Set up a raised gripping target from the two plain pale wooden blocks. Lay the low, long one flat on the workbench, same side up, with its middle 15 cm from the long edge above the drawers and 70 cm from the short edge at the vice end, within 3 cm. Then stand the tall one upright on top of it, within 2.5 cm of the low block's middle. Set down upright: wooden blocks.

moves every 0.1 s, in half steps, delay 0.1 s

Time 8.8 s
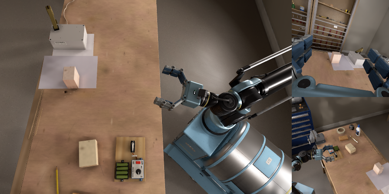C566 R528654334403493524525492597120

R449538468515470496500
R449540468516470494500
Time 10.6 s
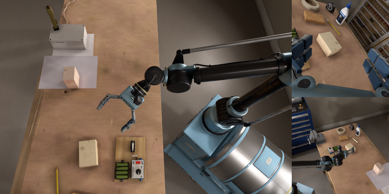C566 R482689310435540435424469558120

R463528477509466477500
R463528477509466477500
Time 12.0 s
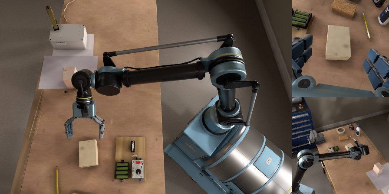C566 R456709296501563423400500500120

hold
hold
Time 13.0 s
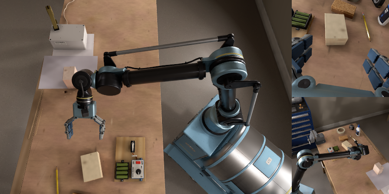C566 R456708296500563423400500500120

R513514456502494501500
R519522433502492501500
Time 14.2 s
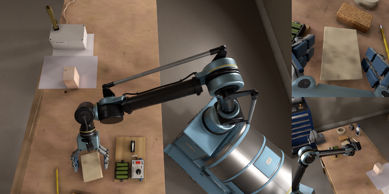C566 R463724267507564423400500491113

R501498498502500501490
R501498498500500500490
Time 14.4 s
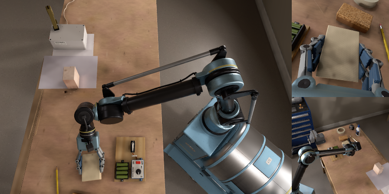C566 R463724267507564423400500491075

R501498498500500500490
R501498498500500500490
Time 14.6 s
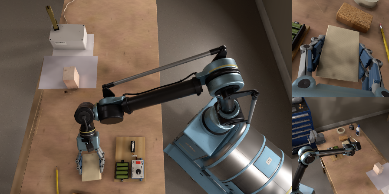C566 R463724267507564423400500491074

hold
hold
hold
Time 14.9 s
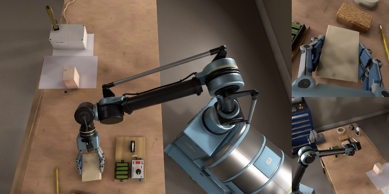C566 R463724267507564423400500491074

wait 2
R500482500
R502462501
R507436507500502500500
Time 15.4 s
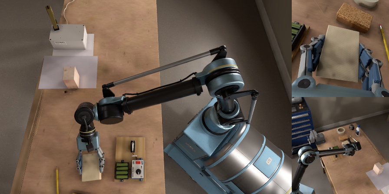C566 R463724267507564423400500491074

R514422519500506500500
R527418545500518500500
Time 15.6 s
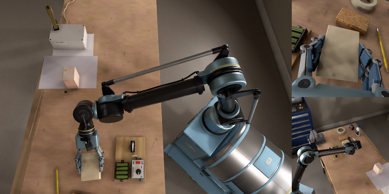C566 R463718267507564423400500491074

R542430570500528500500
R554450591500536500500
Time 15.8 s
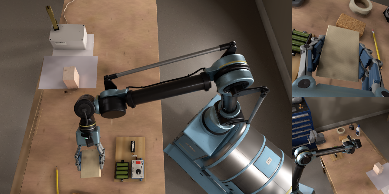C566 R464712269505564423400500494074

R557472597500540500500
R559486601500542500500
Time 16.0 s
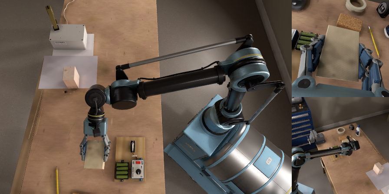C566 R470705280494564423400500508074

R561492602500540500500
R559494601502540501500
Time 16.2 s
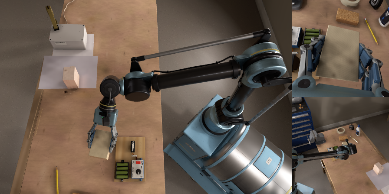C566 R476703290482564425403500523074

R557494600502542501500
R557494597503542499500
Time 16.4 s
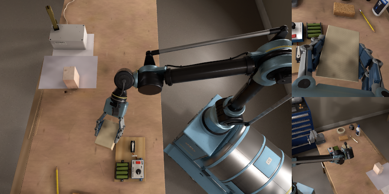C566 R482703301472563428407500536074

R555494596501542498500
R554494595500542500500
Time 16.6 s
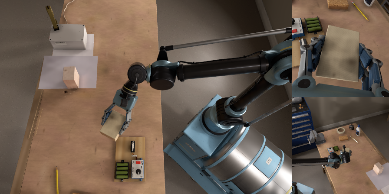C566 R487702311462563433413500550074

R555494593502542501500
R553496592503542499500
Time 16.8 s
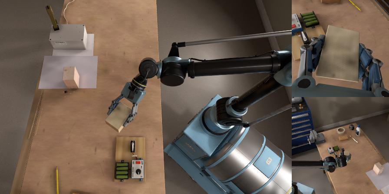C566 R491702318455564437419501559074

R550500590503542499500
R548518586500542500500
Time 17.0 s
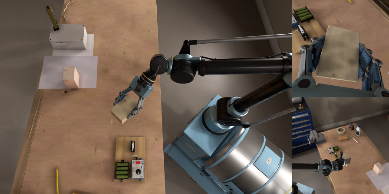C566 R497702328446563445428500570074

R545538579500540500500
R534560560503534499500
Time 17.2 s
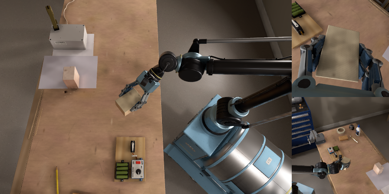C566 R503703339437563455442500581074

R521570536503524499500
R510564517503514499500
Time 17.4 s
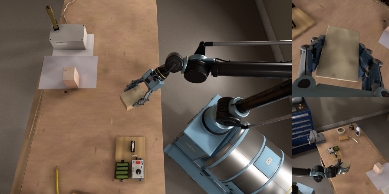C566 R507709346432563463452501588074

R504548505
R503524499
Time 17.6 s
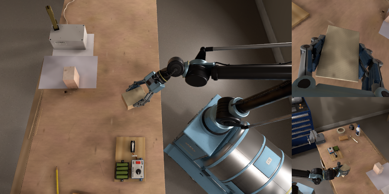C566 R508716348430563467457500590074

hold
hold
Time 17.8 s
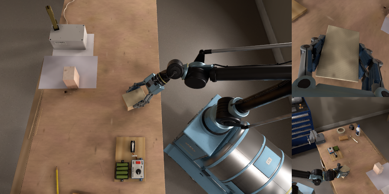C566 R508719348430564468458500591074

hold
R499508497
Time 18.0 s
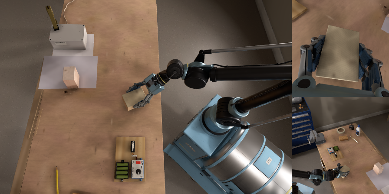C566 R508720348430564468458500591074

R501518498
R501520498
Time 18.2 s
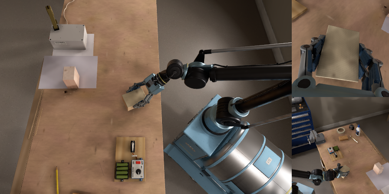C566 R508720348430564468458500591074

R504516498
R501512498
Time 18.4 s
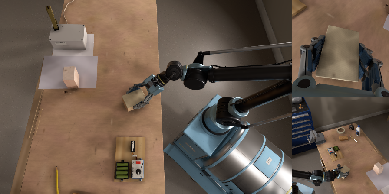C566 R508723348430564468458500591074

R501508498500500500540
R501504498500500500540
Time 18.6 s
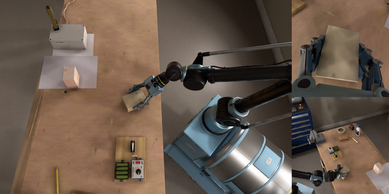C566 R508724348430564468458500591074

R501502498498500499540
R501498498500500500527
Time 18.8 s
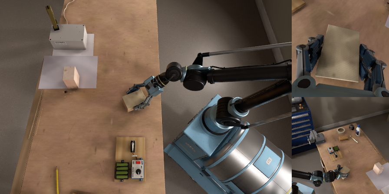C566 R508725348430564468458500591093

hold
hold
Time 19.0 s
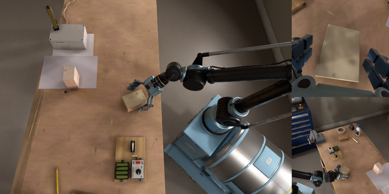C566 R508725349430564467458500591120

hold
hold
R506476499
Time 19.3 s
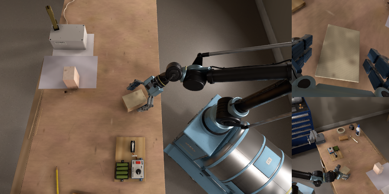C566 R508725348430564468458500591120

R506452502
R504424508500502500500
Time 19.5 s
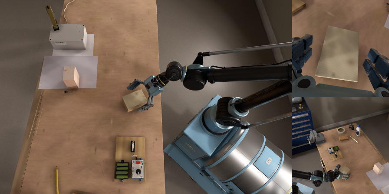C566 R508722349430564468458500591120

R491412513500504500500
R461414522499510502500
